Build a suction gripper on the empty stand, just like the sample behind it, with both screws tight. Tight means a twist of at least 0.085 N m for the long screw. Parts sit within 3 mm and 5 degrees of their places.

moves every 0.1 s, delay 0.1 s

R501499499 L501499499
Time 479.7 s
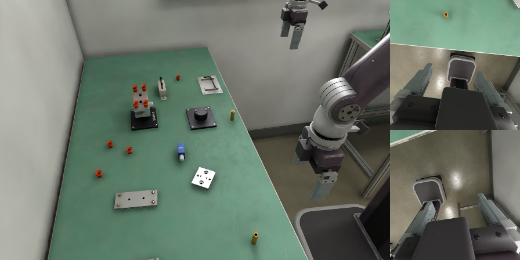C543 R586622501500600500491500600094e621511474 L561634348500600500491500600094e606524350

B502500498
B509499494
B518497489
B527495483
B534493478
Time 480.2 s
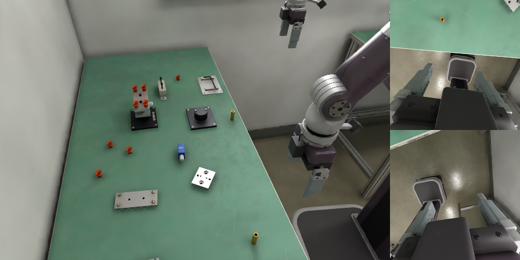C543 R584622503500600500493500600094e618511475 L556634351500600500493500600094e602524351

B542492473
B549491468
B554489464
L500500500 B558488462
B562487460
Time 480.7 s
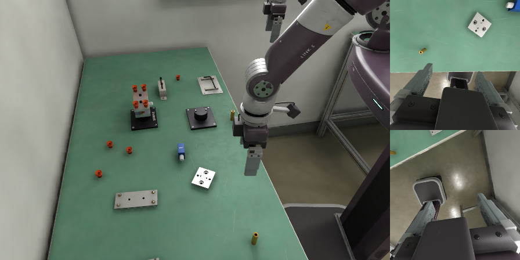C543 R571622516500600500505500600094e603511484 L525634368500600500505500600094e573524362

B564487459
B565487458
B564487458
B562487460
B559488461
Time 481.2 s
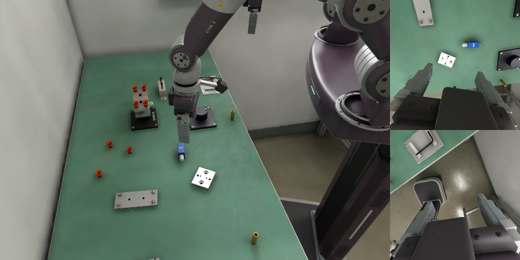C543 R555623536500600500520500598094e583511499 L487635397500600500520500598094e535524383

B555489464
B550491467
B543492472
B536493477
R503498498 B528495482
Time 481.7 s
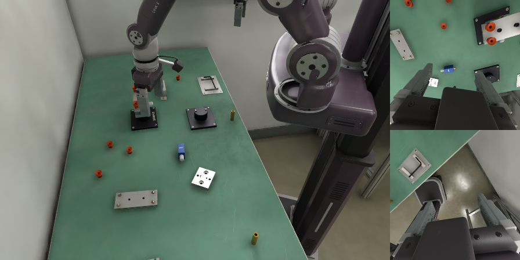C543 R545623554500600500532500595094e568511514 L461635424500600500531500595094e506524406

B519497487
B510498493
hold
hold
hold
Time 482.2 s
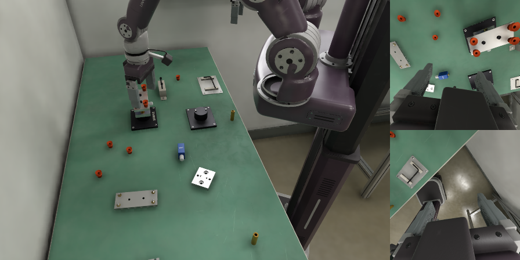C543 R544622558500600500535500594094e564510519 L456634431500600500535500594094e497523413

hold
hold
hold
hold
hold
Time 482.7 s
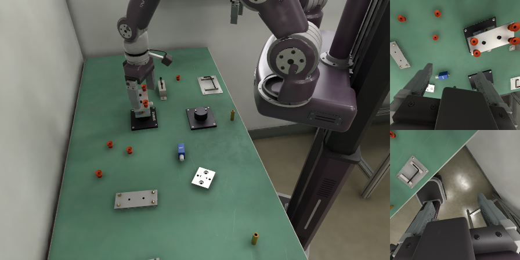C543 R544623559500600500535500594094e564511519 L455635431500600500535500594094e497524413

L507501493
L513503486
L518505479500501500500
L522506474
L529508469500501500500
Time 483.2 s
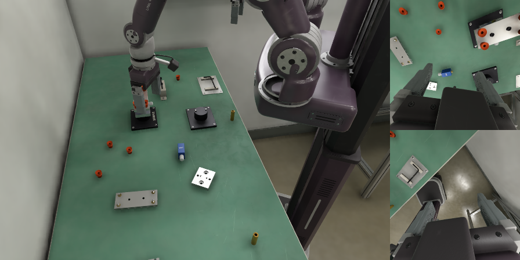C543 R544623558500600500535500594094e564511519 L461636425500600500535500594094e498522411

L534509465
L536509463500501500500
L537510463
L537513464499501499500
L536516466
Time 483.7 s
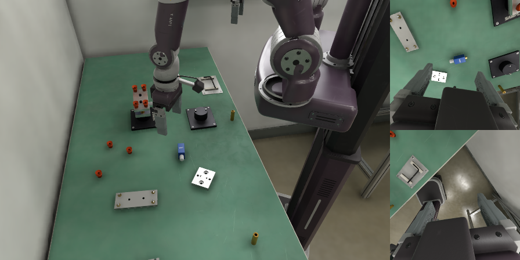C543 R544622558500600500535500594094e564511520 L479642406500600500537500593094e502519402

L535517467500501500500
Re500499500 L535517467500501500500e506512477
L536519468
L534523471
L524528480
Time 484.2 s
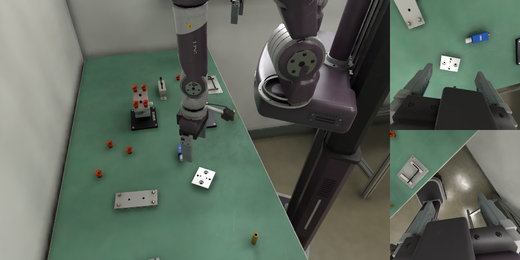C543 R544622558500600500535500594094e564511520 L497652389500600500538500592094e502524390

L513531488
L506529495
L503525498499501500500
L502519499
L501513499
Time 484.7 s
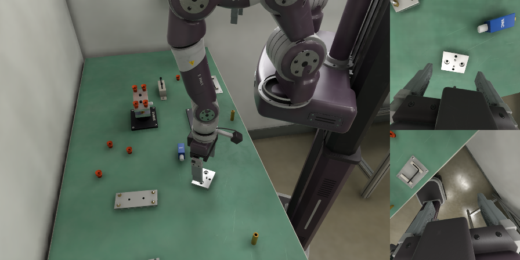C543 R544622558500600500535500594094e564511520 L502667385501600500539500592094e495539384

L501506499
Le572502509
Le573500509
Le572500509
Le572500509
Le572500509
Le572500509
Le572500509
Le572500509
Le572500509
Le573500508
L501499499
Le573500508
Le572500509
Le572500509
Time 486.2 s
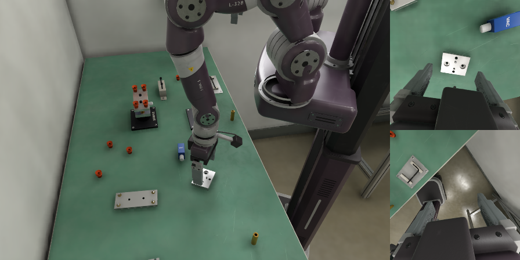C543 R544622558500600500535500594094e563511520 L503669384500600500539500592094e494543383

Le572500509
Le572500509
Le572500509
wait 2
L501505499500500500497
L501510499500500500490
L501515498500500500495
L501517498
L501516499500499501496
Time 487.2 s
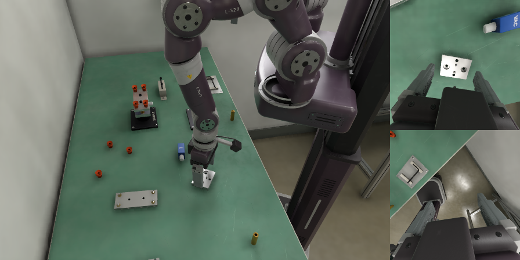C543 R544622558500600500535500594094e563511520 L503674384501600500539500592086e492547383

L501514500500499501494
L501510500500500500500
L500507499
hold
hold
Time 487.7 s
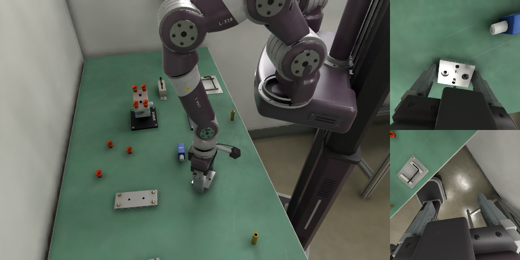C543 R544622558500600500535500594094e563511520 L502681384501600500538500592080e490554383

hold
L501500500500500500460
L501500500500500500460
L501499499500500500460
L501499499500500500490
L500499500500500500490
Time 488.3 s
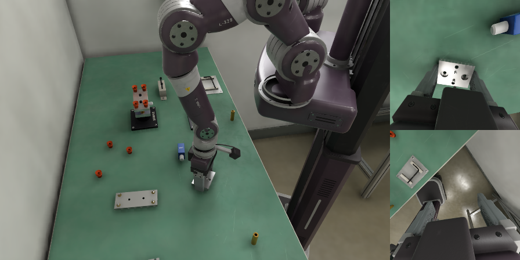C543 R544622558500600500535500594094e563511520 L502681384501600499538500592067e490555382

L500499500500500501490
hold
hold
hold
hold
L501491500
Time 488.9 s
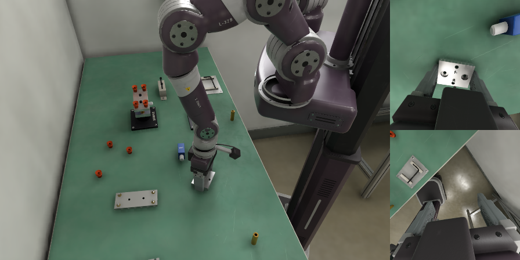C543 R544622558500600500535500594094e563511520 L502681384500600499538501592067e490555383

L501482500500499500500
L501473501500498500500
L501468505501497500500
L501467517501494500500
L500470530500492499500
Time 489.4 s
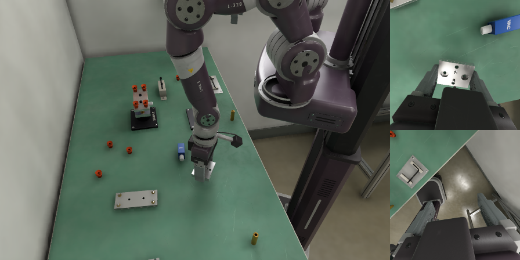C543 R544622558500600500535500594094e564511520 L503668386500600500535500594067e493544384

L499479541500490499500
L499488547501490500500
L499495549501490500500
L499498549502489500500
L500499549502489500500
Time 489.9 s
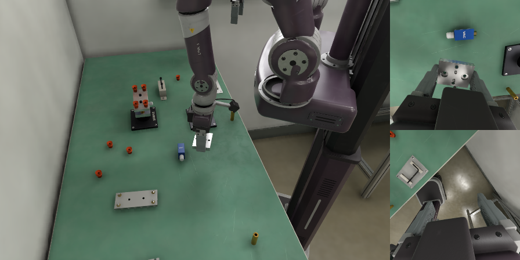C543 R544623558500600500535500594094e563511520 L502661409500600498517502598067e500534408

L501498549501490500500
L500498548501490500500e513500535
L499499547501489500500
L498499548501489500500e515503526
L499499548501490500500
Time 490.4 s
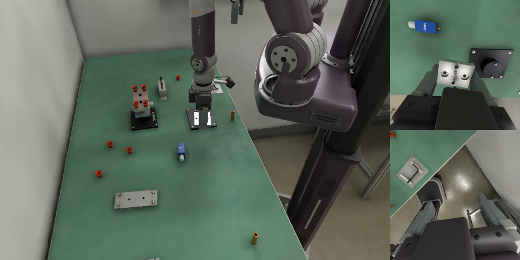C543 R544623559500600500535500594094e563510520 L503661435500600499497501600067e507534429

Re501500499 L498499545501492501500e517506518
L500502539501493500500
L500506530501494500500
L499509522501496500500
L500510514
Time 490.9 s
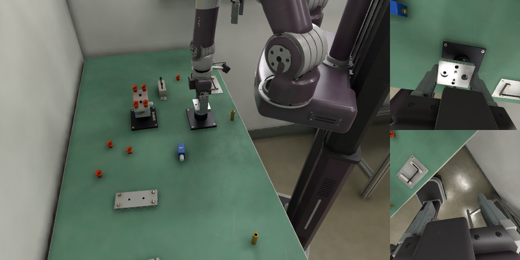C543 R544623558500600500535500594094e564511519 L502663455500600499484501599067e514537439

L501508508
L501504503
hold
L501499499
hold
L500499499500499500500
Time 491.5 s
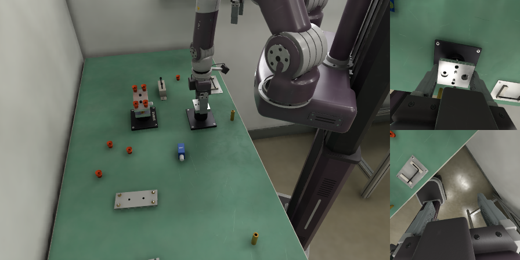C543 R544622558500600500535500594094e564511519 L502666458500600500483500599067e514541442

L500500499
L500502499
L500503499
L500504499
L500504499
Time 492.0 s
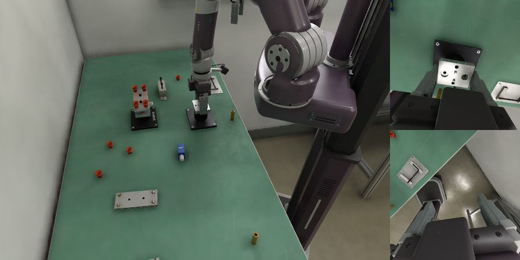C543 R544623558500600500535500594094e564511520 L502667459500600500482500598067e514542442

L500503499
L501501499
hold
L501499499
hold
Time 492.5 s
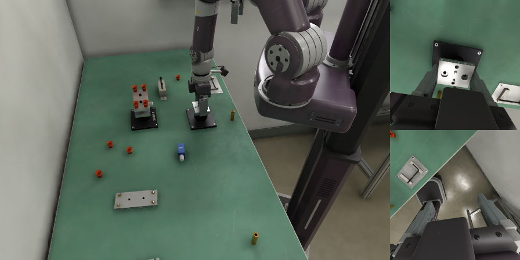C543 R544623558500600500535500594094e564511519 L502668459500600500482500598067e513544443

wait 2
L501500499
L501501499
L501502499
L501502499
L501503499
L500503499
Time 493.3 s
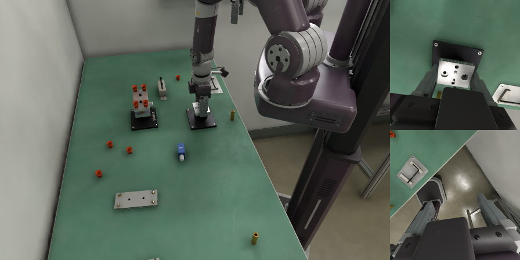C543 R544623558500600500535500594094e564511520 L502670459500600500482500598067e513545443

L500502499
L500502499
L501503499
L501504499
hold
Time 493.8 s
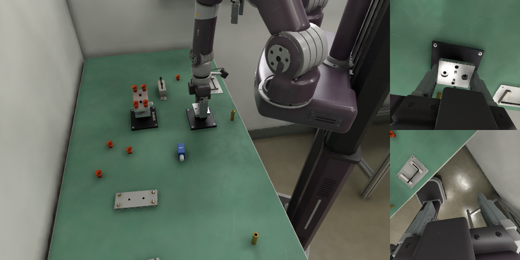C543 R544622558500600500535500594094e564511520 L502671459501600500482500598067e513546444

hold
L501502499
L501501499500500500515
hold
L500500499
hold
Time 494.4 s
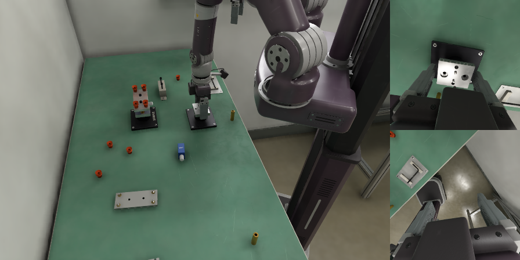C543 R544623559500600500535500594094e563511520 L502671459501600500482500598082e513546444

hold
hold
hold
L501491499
L501482498500501500503
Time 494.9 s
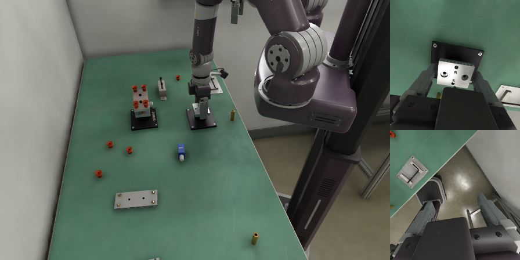C543 R544623558500600500535500594094e564511519 L502671459501600500482500598082e513546444

L500475496500503500500
L499473493500506500494
L496479488500511500500
L494488484500515500500
L494495482500517500497
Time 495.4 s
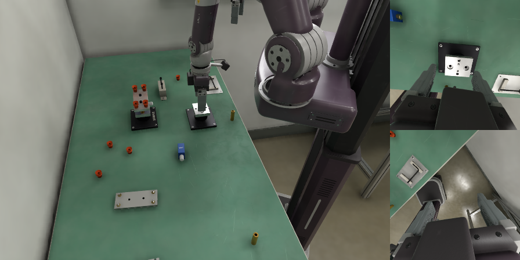C543 R544622558500600500535500594094e564511520 L501659455500600500495500600079e514536439

L495498482499518500495
L495499483499518500500
L495500482500518500500
L495500481500517500500
L494499481500517501496
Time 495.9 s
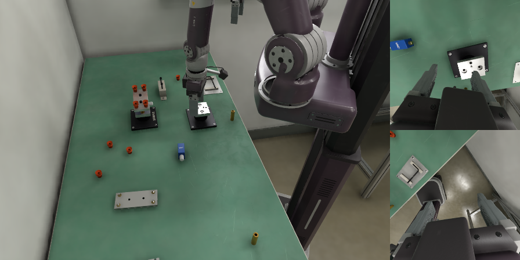C543 R544623559500600500535500594094e564511520 L498659447501600500528500596074e511534433

L494499482500517501500
L494499482500517500497
L495499482499518500500
L495500483499518500500
L494501483500517500500
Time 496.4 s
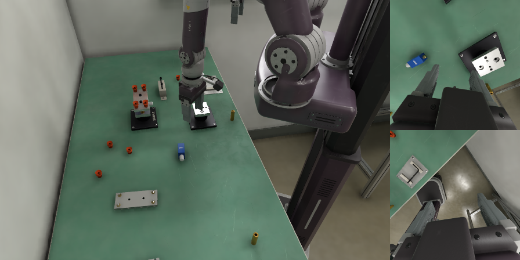C543 R544623558500600500535500594094e564511520 L494658438500600500557500582067e507533427

L493501483500517500496
L494501482500517500500
L494500482500518500500
L494500482500518501500
L494500482500517501495
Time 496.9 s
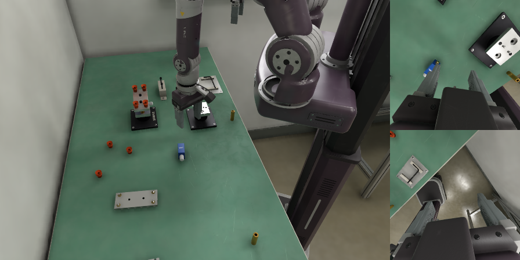C543 R544623558500600500535500594094e564511520 L490659429501600500581500559063e503533422

L495500481500517500500
L494500481500517500500
L494501482500517500500
L495503482500517500495
L495504484500515500500
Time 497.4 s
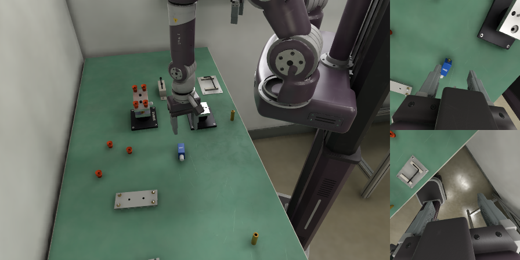C543 R544623558500600500535500594094e564511520 L487660420500600500595500531053e498533415

L495506485500513500500
L494509487500511500500
L496512488500509500497
L497511490500506500500
L498508493500504501500
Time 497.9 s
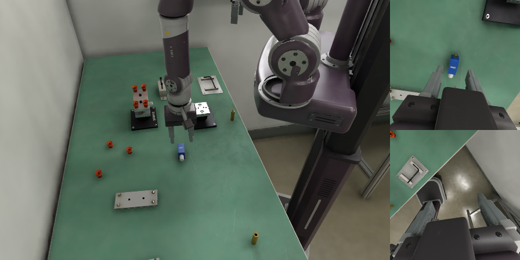C543 R544622558500600500535500594094e564511520 L485665412501600500600499509050e493538410

L499504496500502501500
hold
hold
hold
L500504499500500500497
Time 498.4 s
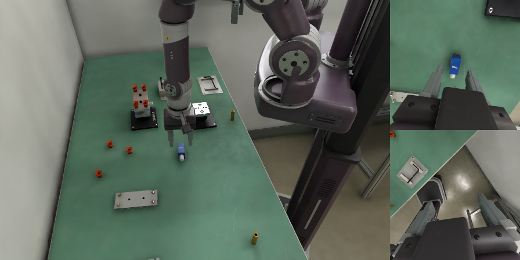C543 R544622558500600500535500594094e564511520 L484667411500600500600500507050e493540408

L500509500500500500491
L501513500
L500515500500500500497
L500514499
L501512500
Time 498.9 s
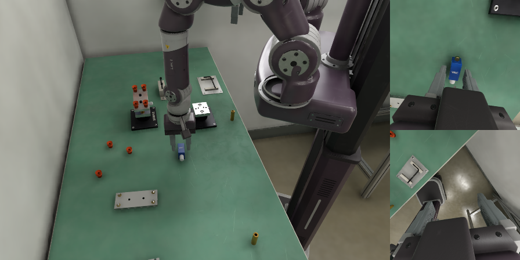C543 R544622558500600500535500594094e564511520 L484673412500600500600500507038e493546409

L501509500
L501506500
L501503499
L500500499500500500503
hold
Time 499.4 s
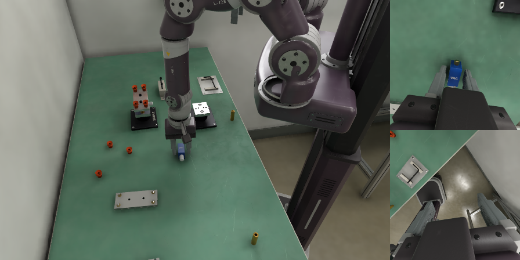C543 R544622558500600500535500594094e564511520 L484677412500600500600500507039e493551409

L501500499500500500460
L501500499
hold
hold
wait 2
L501491500500499501500
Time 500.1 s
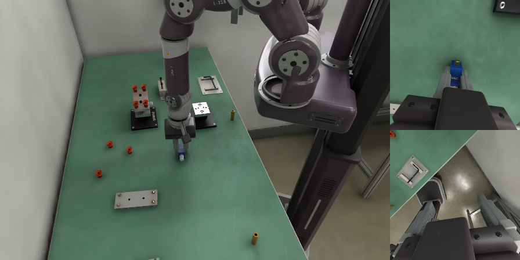C543 R544622558500600500535500594094e564511520 L484677412500600499600500507020e493551409

L501482501500498501500
L501473501500498500500
Re500501500 L502469502500496499500e493469504
L503469507500491499500
L505473512500486499500e508475508
